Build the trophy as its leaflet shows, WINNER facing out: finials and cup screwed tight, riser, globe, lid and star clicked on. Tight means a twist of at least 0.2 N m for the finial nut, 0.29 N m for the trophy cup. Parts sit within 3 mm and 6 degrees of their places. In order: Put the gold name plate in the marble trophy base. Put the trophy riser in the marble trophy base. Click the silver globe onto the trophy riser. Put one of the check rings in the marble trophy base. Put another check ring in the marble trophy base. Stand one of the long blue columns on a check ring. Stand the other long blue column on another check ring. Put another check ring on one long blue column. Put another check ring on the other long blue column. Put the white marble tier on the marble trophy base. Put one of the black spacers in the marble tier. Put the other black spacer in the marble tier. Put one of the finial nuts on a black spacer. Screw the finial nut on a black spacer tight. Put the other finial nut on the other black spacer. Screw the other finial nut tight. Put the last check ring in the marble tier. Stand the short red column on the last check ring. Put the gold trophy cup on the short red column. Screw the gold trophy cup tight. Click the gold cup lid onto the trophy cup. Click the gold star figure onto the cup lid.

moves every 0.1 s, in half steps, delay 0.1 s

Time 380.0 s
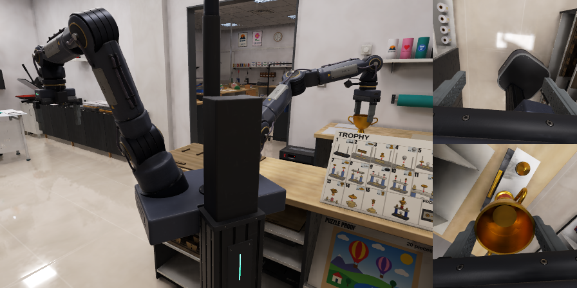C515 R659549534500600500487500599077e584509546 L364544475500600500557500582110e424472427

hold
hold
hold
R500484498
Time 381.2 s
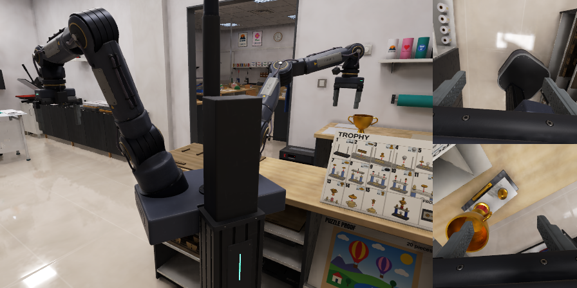C515 R640536547496600497442500582091e570499548 L364544475500600500557500582110e424472427

R410510564493412505500e412472514
R414512564491412505500e415478512
R412514564491414505500e415482508
R405518570492412503460
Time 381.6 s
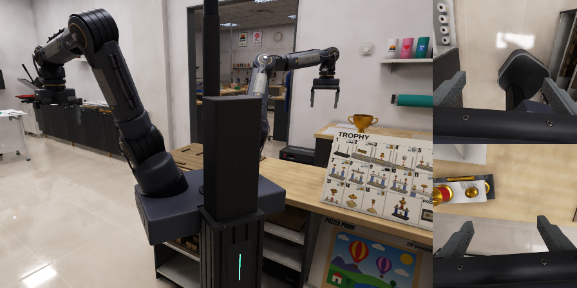C515 R620539563498599488403501524091e546491552 L364544475500600500557500582110e424472426

R408520566492414501460
R412522564492416499460
R416526561490416499460
R418532563492414497467
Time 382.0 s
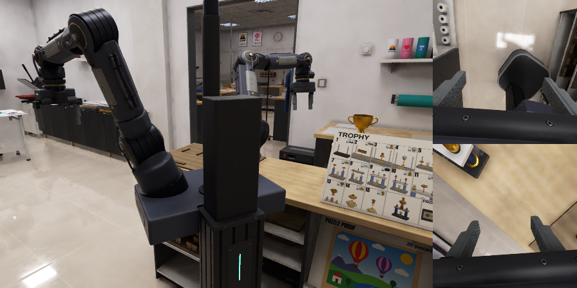C515 R603544575506598484404501471066e532489551 L363544475500600500557500582110e424472427

R418534567492412495500
R418534567494414495500e431498484
R418534567495414493500
R418536567497414494500
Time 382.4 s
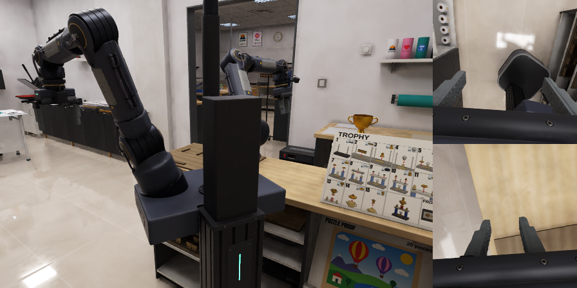C515 R586551589519597486440500420040e517488547 L363544475500600500557500582110e424472427

R419536569497414492500
R419540571499414492500
R421544573499414492500
R421546573501414492500
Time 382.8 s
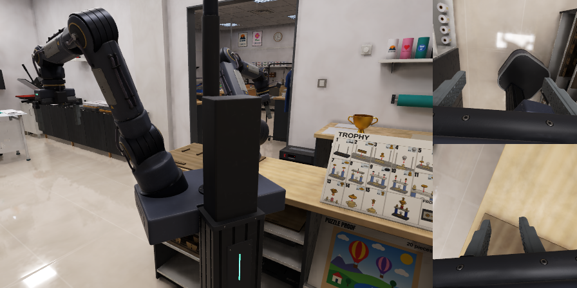C515 R569559604530595499498500400040e507487543 L363544475500600500557500582110e424472426

R419546569503414492500
R418546567505414492500e493496489
R417544569507414495500e502498496
R415546571507412495500
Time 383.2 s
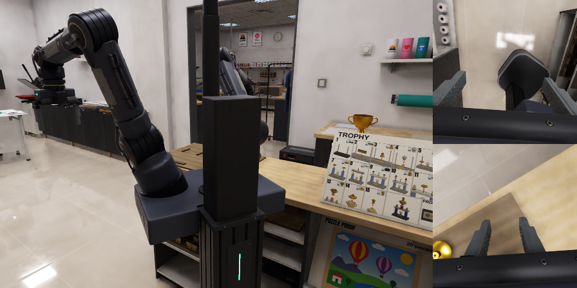C515 R551569619530593520557500418040e504486541 L363544475500600500557500582110e424472426

R420548567509414495500
R420550565508414497500
R416548563508412499500
R416548561508414501500
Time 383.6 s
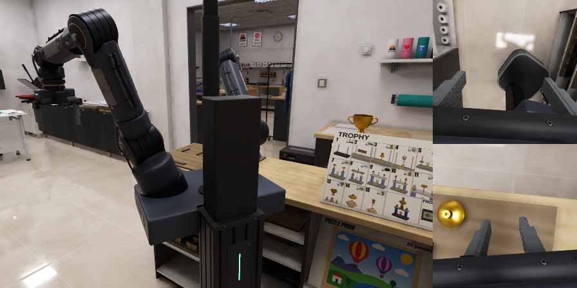C515 R533580633514591538594499467040e509487543 L363544475500600500557500582110e424473426

R416552561510416501500
R414558562510412503500
R415558557510414505500
R423556551510424505500
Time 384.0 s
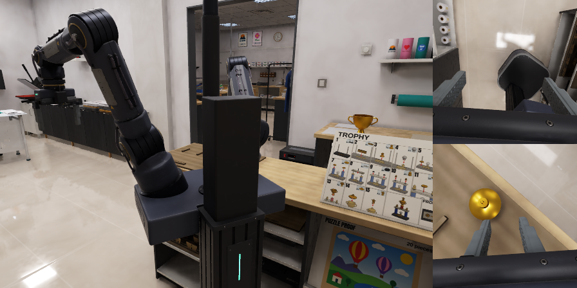C515 R515591646487589544596500528040e523493554 L363544475500600500557500582110e424473426

R429554550508440505500
R448550539504460504500
R474542522502482502500
R493530507
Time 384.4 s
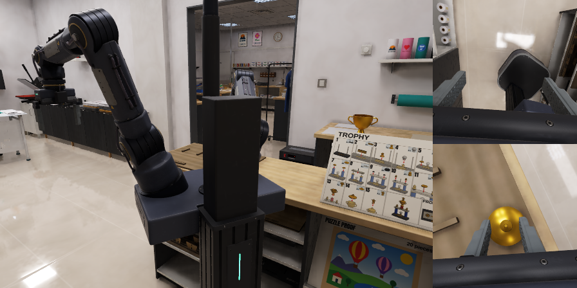C515 R501603655469587539578500562040e531509567 L363544476500600500557500582110e424473426

R500512500
hold
hold
hold
hold
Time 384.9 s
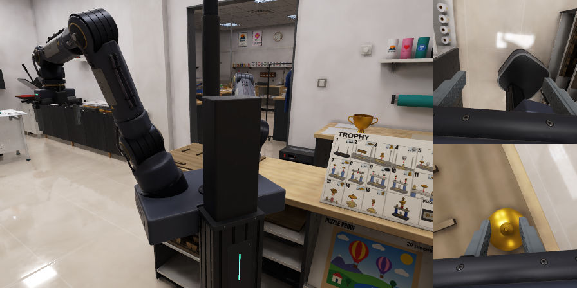C515 R501605655469586539578500562040e531511568 L363544475500600500557500582110e424473426

hold
R504500498
hold
R502498498
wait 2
R502518498
